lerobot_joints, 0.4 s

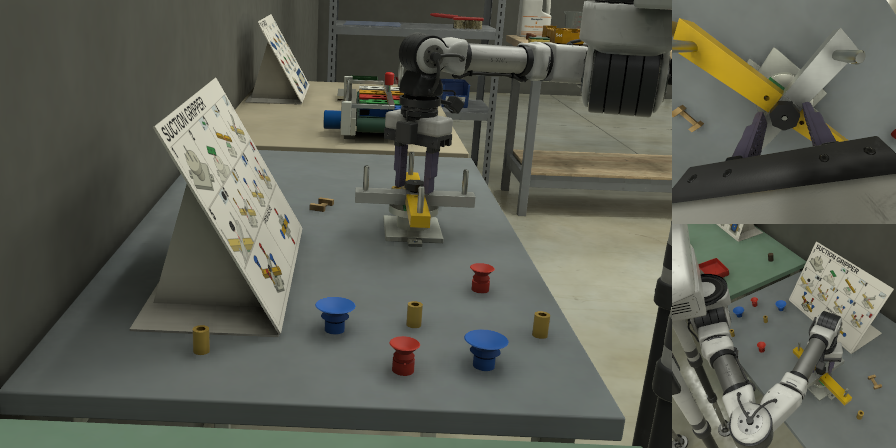R joints 88 86 -89 134 -92 94 154, 564 -128 91, 0 0 -100, -95 32 0, 49. Torso joints 637. Base. Camera 216 1177 452, 34 -89 -31, -93 -36 3
{"j1.pos": 88.3, "j2.pos": 85.6, "j3.pos": -88.8, "j4.pos": 133.7, "j5.pos": -92.5, "j6.pos": 93.9, "j7.pos": 154.1, "grip.pos": 45, "t1.pos": 637.3, "forward.pos": 0.0, "left.pos": 0.0, "turn_left.pos": 0.0}

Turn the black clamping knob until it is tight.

{"j1.pos": 88.4, "j2.pos": 86.1, "j3.pos": -89.2, "j4.pos": 133.8, "j5.pos": -92.3, "j6.pos": 93.2, "j7.pos": 136.9, "grip.pos": 45, "t1.pos": 637.3, "forward.pos": 0.0, "left.pos": 0.0, "turn_left.pos": 0.0}
